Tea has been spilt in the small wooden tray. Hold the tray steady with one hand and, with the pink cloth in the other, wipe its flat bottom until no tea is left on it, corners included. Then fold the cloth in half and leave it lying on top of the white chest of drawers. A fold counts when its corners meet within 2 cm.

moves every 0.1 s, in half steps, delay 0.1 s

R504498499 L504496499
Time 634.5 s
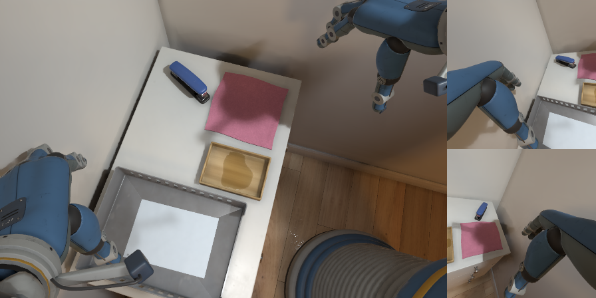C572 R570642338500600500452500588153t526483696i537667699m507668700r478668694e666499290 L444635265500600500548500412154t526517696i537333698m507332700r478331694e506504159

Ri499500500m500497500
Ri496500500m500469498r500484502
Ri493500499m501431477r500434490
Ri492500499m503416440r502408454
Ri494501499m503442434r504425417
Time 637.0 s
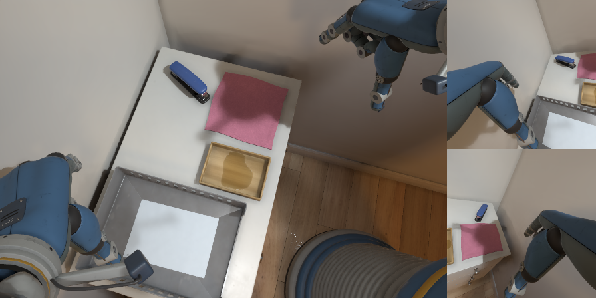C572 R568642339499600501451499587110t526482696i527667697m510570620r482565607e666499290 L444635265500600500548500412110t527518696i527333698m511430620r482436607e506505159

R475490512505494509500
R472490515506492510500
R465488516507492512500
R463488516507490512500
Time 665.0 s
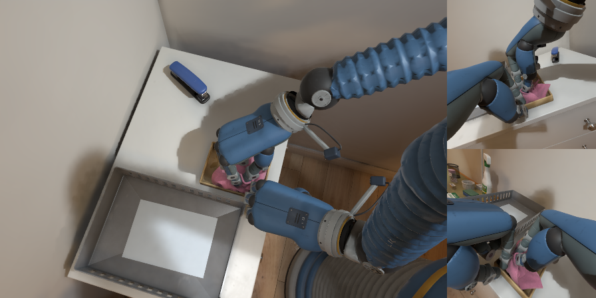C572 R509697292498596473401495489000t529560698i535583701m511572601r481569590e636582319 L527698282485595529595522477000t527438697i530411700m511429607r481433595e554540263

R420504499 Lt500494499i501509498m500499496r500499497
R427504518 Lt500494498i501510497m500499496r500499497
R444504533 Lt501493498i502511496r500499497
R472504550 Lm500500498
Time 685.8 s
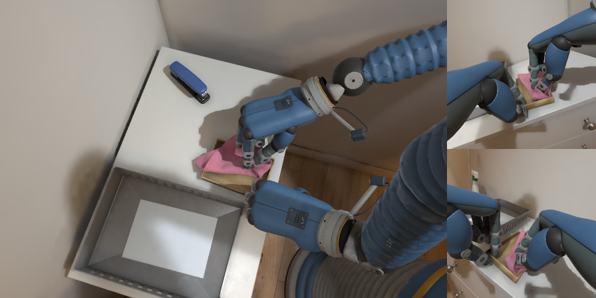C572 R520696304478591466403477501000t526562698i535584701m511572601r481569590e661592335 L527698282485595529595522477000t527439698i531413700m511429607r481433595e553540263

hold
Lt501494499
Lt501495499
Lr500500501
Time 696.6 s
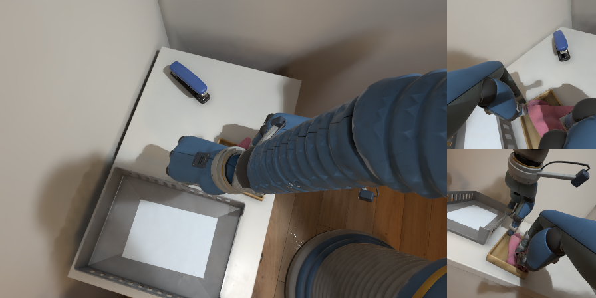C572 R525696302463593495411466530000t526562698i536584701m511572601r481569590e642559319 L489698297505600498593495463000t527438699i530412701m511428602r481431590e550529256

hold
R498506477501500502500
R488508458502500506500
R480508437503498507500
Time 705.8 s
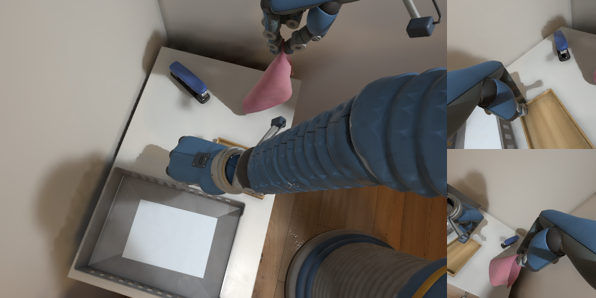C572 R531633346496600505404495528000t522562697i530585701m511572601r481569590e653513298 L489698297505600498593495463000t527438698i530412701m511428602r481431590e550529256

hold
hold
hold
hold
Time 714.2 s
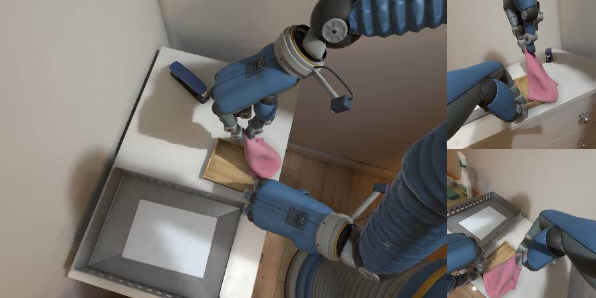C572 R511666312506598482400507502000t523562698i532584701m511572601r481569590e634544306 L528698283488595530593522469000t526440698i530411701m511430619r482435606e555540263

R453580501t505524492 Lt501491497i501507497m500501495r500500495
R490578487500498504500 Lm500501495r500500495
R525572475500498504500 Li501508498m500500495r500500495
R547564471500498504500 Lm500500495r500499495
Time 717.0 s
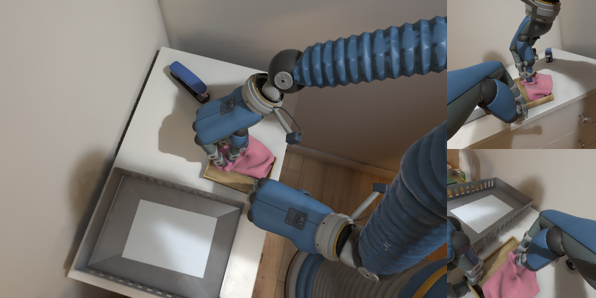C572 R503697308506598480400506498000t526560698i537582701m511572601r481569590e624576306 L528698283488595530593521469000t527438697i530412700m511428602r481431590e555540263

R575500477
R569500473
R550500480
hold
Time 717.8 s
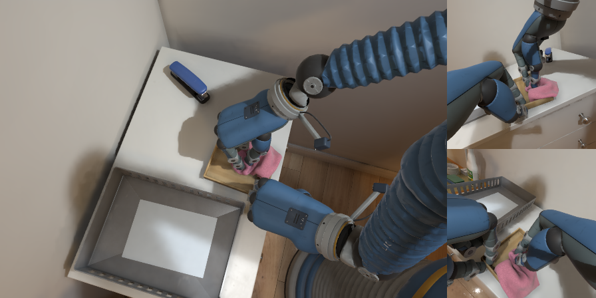C572 R514697304506598480400505498000t526560698i537582701m511572601r481569590e630567311 L529698283488595530593521469000t527439697i530412700m511428602r481431590e555540263

hold
hold
L503498501
hold
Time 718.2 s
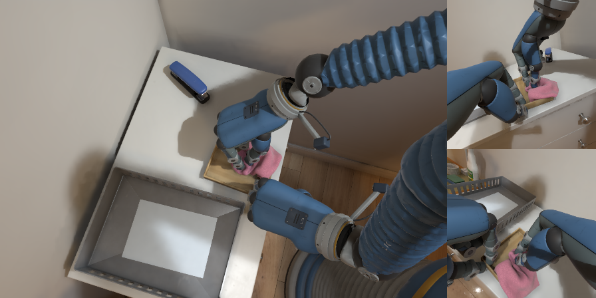C572 R514697304506598480400506498000t526560698i537582701m511572601r481569590e630567311 L529698283488595530593521469000t527439697i530412700m511428602r481431590e555540263

hold
R502498499499514498500
R499496503499530496500
R498494505498542494500
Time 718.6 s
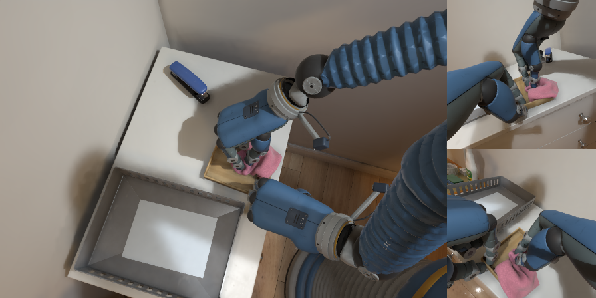C572 R514697304506598479400507504000t526560698i537582701m511572601r481569590e629565309 L529698283488595530593521469000t526439697i530412700m511428602r481431590e555540263

R497494508498548494500
R495494510500548494500
R496494512500548494500
R497492510502542495500e466480447
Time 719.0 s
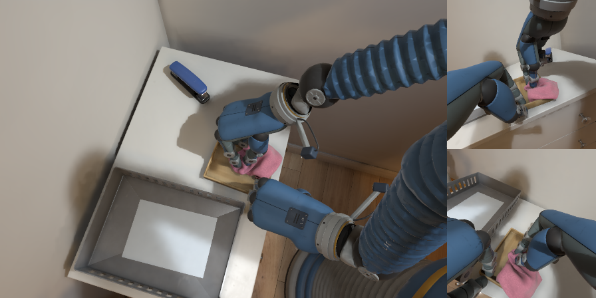C572 R512697306502597475405510530000t526560698i537582700m511572601r481569590e623557300 L529698283488595530593521469000t527439697i530412700m511428602r481431590e555540263

R498492507502534495500e478492466
R498492505503530497500e490500485
R496492506501528497500e493508494
R496494506501528497500e496512500
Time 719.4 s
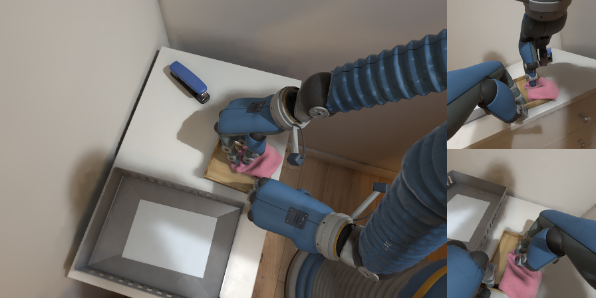C572 R512696307500597475413512548000t525561698i537582700m511572601r481569590e621554295 L529698283488595530593521469000t527438697i530412700m511428602r481431590e555540263

R494494507500528496500e498518505
R493494509500528496500i498476490e500524511
R485494517501522497500e504536522
R478494521500514500500e511552539
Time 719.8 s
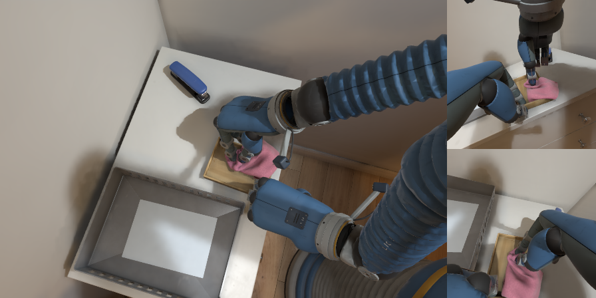C572 R510696309499597475422515561000t523561698i534582700m511572601r481569590e620555295 L529698283488595530593521469000t527438697i530412700m511428602r481431590e555540263

R474496527e514564548
R473496524e518572553
R475498508e509564535
R477496485e505554524
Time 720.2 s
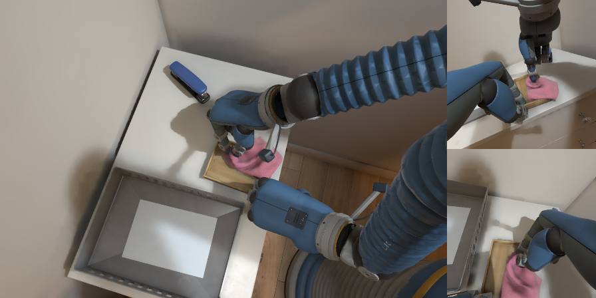C572 R506696313499597475423515563000t523561698i533583700m511572601r481569590e622560300 L529698283488595530593521469000t527438697i530412700m511428602r481431590e555540263

R479496467e497542508 Li501508497
R481498458t506523493i502477491e495538504
R483500462t505521494i501479492e491538499
R486504469t506523493i501477491e494540502
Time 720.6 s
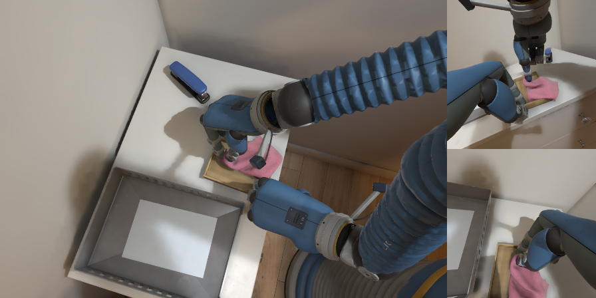C572 R501696307498597475423515563000t523561698i534583700m511572601r481569590e622566302 L529698283488595530593521469000t527438697i530412700m511428602r481431590e555540263

R492508484t505525492i501475490e497546508
R496510495t507525491e504548516
R504506511t507523493i503478492e511544524
R510502520t507520494i503480493m500500499r500500499e515540528
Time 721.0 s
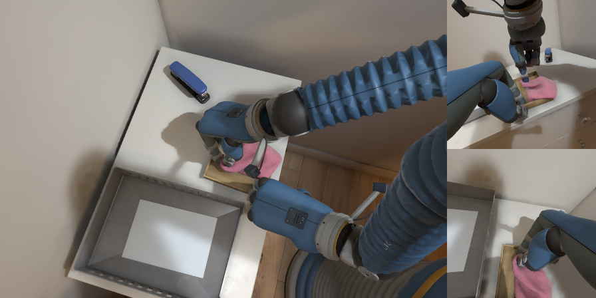C572 R500698306498597475423515563000t521560698i531582700m511572601r481569590e622571303 L529698283488595530593521469000t527438697i530412700m511428602r481431590e555540263

R515500527t507523493i503479492e519530527
R516500530t507525492i503477491e516528524
R517500532t508526491i505475490e515526522
R516500530m500500501r500500501e514526520
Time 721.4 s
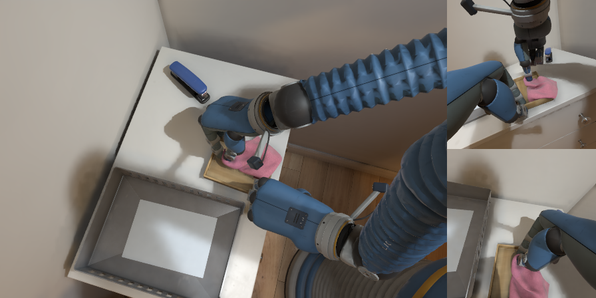C572 R501698310498597475423514563000t521561698i531583700m511572600r481569589e624572306 L529698283488595530593521469000t527438697i530412700m511428602r481431590e555540263

R518498525e512522519
R522498517t504524492i490482492e515510516
R527494504t506517495i488488495e511498513
R536494493503498501500t507510498i490491496m500500499r500500499e513486512
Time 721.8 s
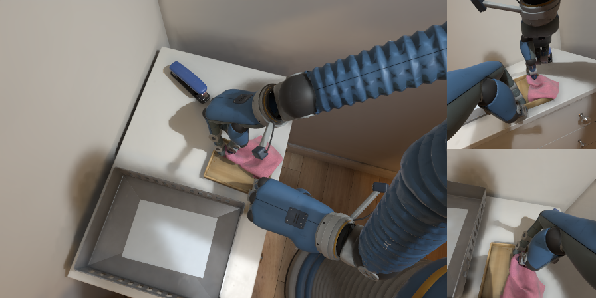C572 R504698314497597475423514563000t517567696i539579700m511572601r481569590e627572309 L529698283488595530593521469000t527438697i530412700m511428602r481431590e555540263

R545494483503488503500t512508499e519478516
R553494475505478507500t515510498i502485494e529476525
R559496469505466509500t516513497i503483493
R559494464506460510500t516515496i503480492m500500501
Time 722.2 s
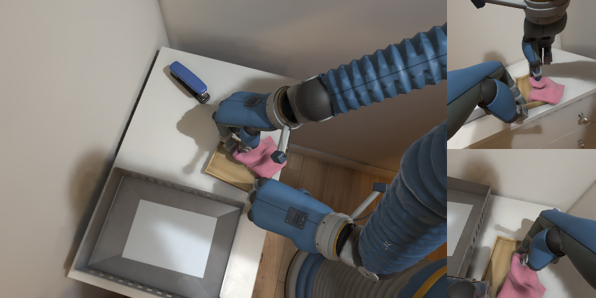C572 R511697311496597477417510555000t513567695i532582700m511572600r481569589e631564311 L529698283488595530593521469000t527438697i530412700m511428602r481431590e555540263

R561494463507456512500t515517496i502478492r500500501
R562494461507454512500t515519495i503476491e554504552
R564496460507454512500t516519495e565526567
R560496462506456510500
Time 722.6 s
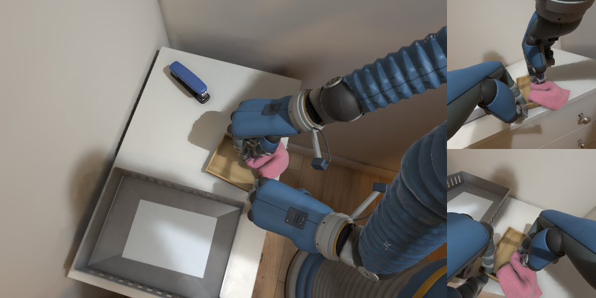C572 R520697306494598481405501533000t512566696i531580699m511572601r481569590e638560317 L529698283488595530593521469000t526438697i530413700m511428602r481431590e555540263

R547498473503470507500
R533500479
hold
Rt516517496i503481493
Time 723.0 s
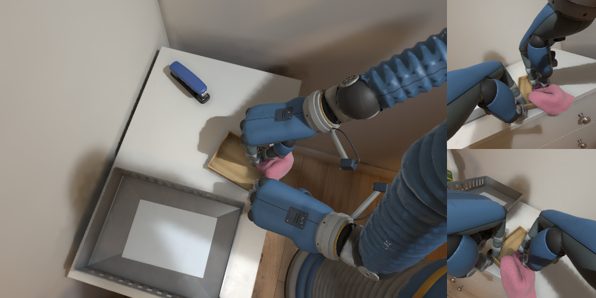C572 R524696304493598483402497520000t512566696i532580699m511572601r481569590e646563324 L529698283488595530593521469000t526438697i530413700m511428602r481431590e555540263

Rt515511498i502487495m500500499r500500499 Lt502493499
R508500493t515508499i501490497
hold
hold
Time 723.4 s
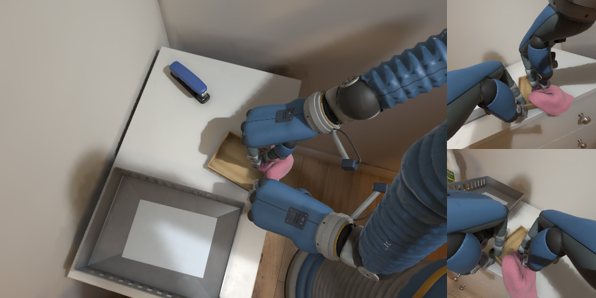C572 R525696303494598482402497520000t512565696i532580699m511572601r481569589e645563323 L529698283488595530593521469000t526438698i530413700m511428602r481431590e555540263

Rt515511498i501489496
Rt515512498i501487495m500500501r500500501
Rt515515497i502484494
Rt516517496i503482493
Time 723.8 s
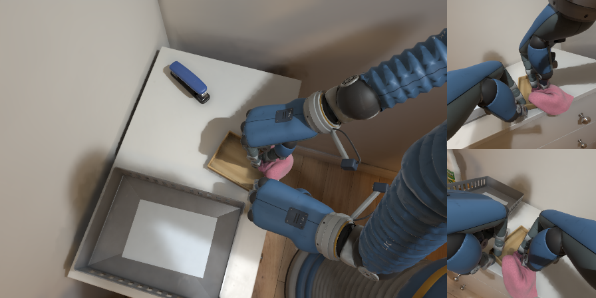C572 R525696303494598482402498520000t512565696i532580699m511572601r481569590e645562323 L529698283488595530593521469000t526438698i530413700m511428602r481431590e555540263

Rt516519495i503481492
Rt516521494i503479491
Ri503479491
hold
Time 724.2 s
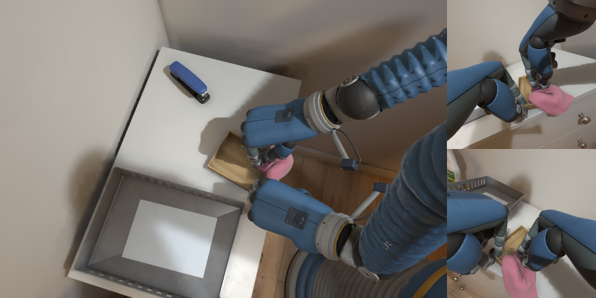C572 R525696303494598482402498520000t514566696i536578699m511572601r481569590e645562323 L529698283488595530593521469000t526438698i530413700m511428602r481431590e555540263

Rt514518495i499482493
Rt511515496i495487494m500500499r500500499
Rt512517495i497484493
Rt514512498i500487495
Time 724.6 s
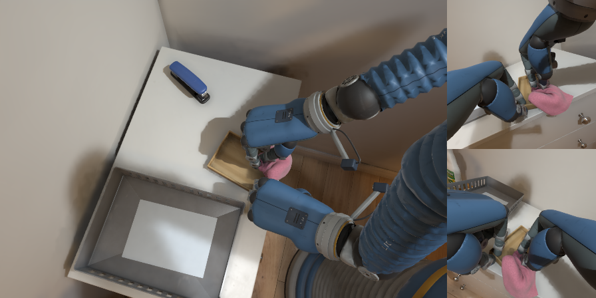C572 R525696303494598482402498520000t512566695i532580699m511572601r481569589e645562323 L529698283488595530593521469000t526438698i530413700m511428602r481431590e555540263

Rt515507500i501490497
hold
hold
hold
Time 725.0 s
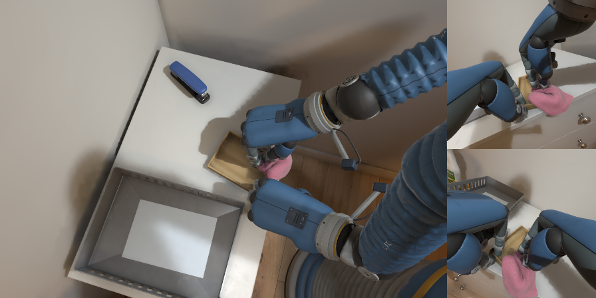C572 R525696303494598482402498520000t512565696i532580699m511572600r481569589e645562323 L529698283488595530593521469000t526438698i530413700m511428602r481431590e555540263

hold
Rm500500501r500500501
hold
hold
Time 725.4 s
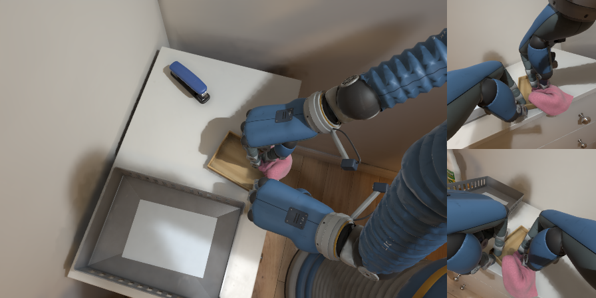C572 R525696303494598482402498520000t512565696i532580699m511572601r481569590e645562323 L529698283488595530593521469000t526438698i530413700m511428602r481431590e555540263

Lt503493498
hold
hold
hold
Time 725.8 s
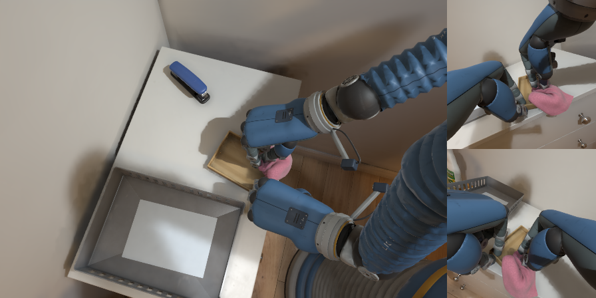C572 R525696303494598482402498520000t512565696i532580699m511572601r481569590e645562323 L529698283488595530593521469000t526438698i530413700m511428602r481431590e555540263

hold
hold
hold
hold
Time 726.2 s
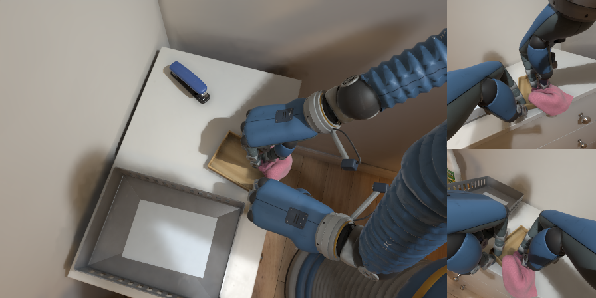C572 R525696303494598482402498520000t512565696i532580699m511572601r481569590e645562323 L529698283488595530593521469000t526438698i530413700m511428602r481431590e555540263

hold
hold
hold
hold
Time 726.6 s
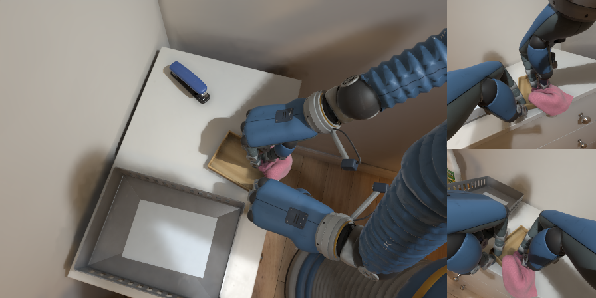C572 R525696303494598482402498520000t512565696i532580699m511572601r481569590e645562323 L529698283488595530593521469000t526438698i530413700m511428602r481431590e555540263

hold
hold
hold
hold
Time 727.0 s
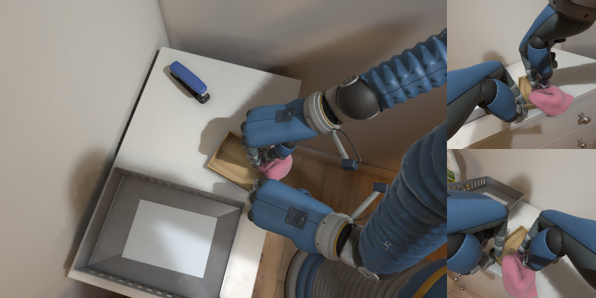C572 R525696303494598482402498520000t512565696i532580699m511572601r481569590e645562323 L529698283488595530593521469000t526438698i530413700m511428602r481431590e555540263

hold
hold
hold
hold
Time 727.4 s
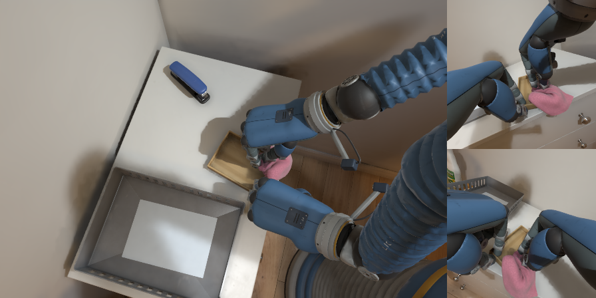C572 R525696303494598482402498520000t512565696i532580699m511572601r481569590e645562323 L529698283488595530593521469000t526438698i530413700m511428602r481431590e555540263

hold
hold
hold
hold
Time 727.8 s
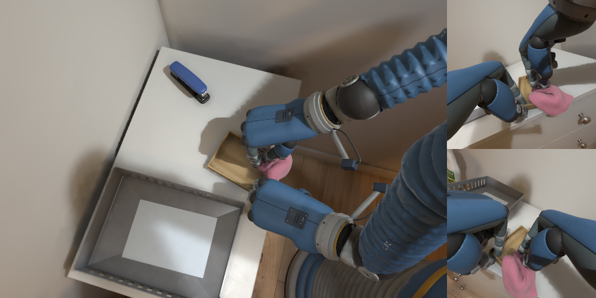C572 R525696303494598482402498520000t512565696i532580699m511572601r481569590e645562323 L529698283488595530593521469000t526438698i530413700m511428602r481431590e555540263

hold
hold
hold
hold
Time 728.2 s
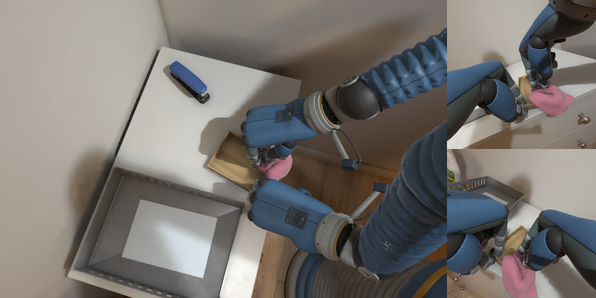C572 R525696303494598482402498520000t512565696i532580699m511572601r481569590e645562323 L529698283488595530593521469000t526438698i530413700m511428602r481431590e555540263

hold
hold
hold
hold
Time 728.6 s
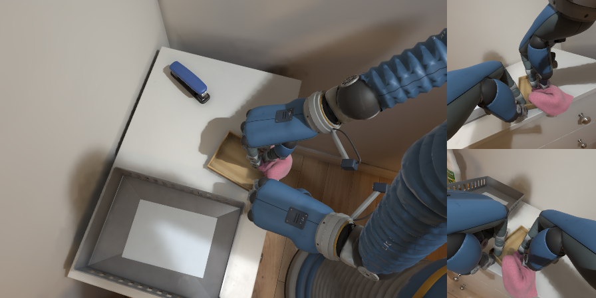C572 R525696303494598482402498520000t512565696i532580699m511572601r481569590e645562323 L529698283488595530593521469000t526438698i530413700m511428602r481431590e555540263

hold
hold
hold
hold
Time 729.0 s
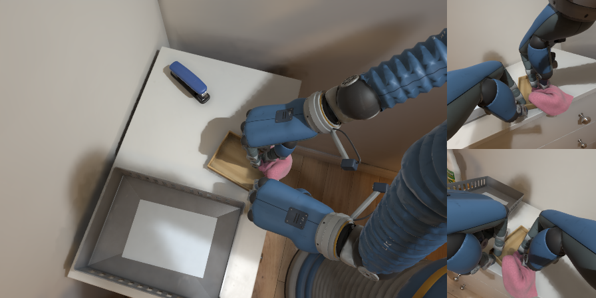C572 R525696303494598482402498520000t512565696i532580699m511572601r481569590e645562323 L529698283488595530593521469000t526438698i530413700m511428602r481431590e555540263

Lt504493498
hold
hold
hold
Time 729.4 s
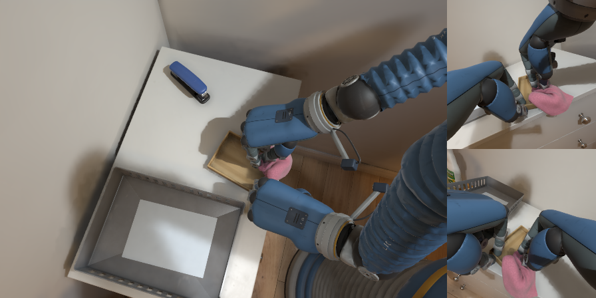C572 R525696303494598482402498520000t512565696i532580699m511572601r481569590e645562323 L529698283488595530593521469000t527438698i530413700m511428602r481431590e555540263

hold
hold
hold
hold
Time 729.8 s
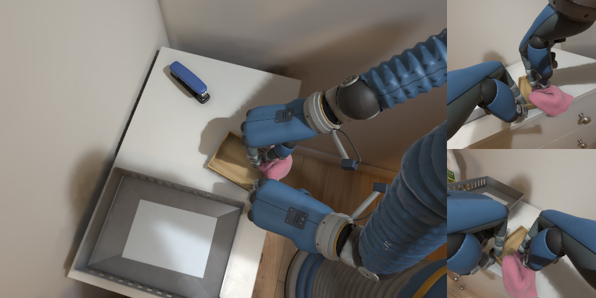C572 R525696303494598482402498520000t512565696i532580699m511572601r481569590e645562323 L529698283488595530593521469000t527438698i530413700m511428602r481431590e555540263

hold
hold
hold
hold
